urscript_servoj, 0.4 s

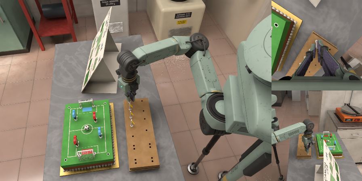R joints 76 105 -71 118 -68 99 85, 610 -99 83, 0 0 -100, -63 -78 0, 5. Torso joints 617. Base. Camera 461 481 907, 12 -60 -79, -98 -20 0
servoj([1.3343, 1.8292, -1.2407, 2.0535, -1.1847, 1.7346, 1.4750])
rq_move(245)
set_torso([0.617])
set_base([0.000, 0.000, 0.0000])

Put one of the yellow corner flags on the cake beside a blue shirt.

servoj([1.3339, 1.8336, -1.2343, 2.0489, -1.1785, 1.7389, 1.4737])
rq_move(255)
set_base([0.000, 0.000, 0.0001])
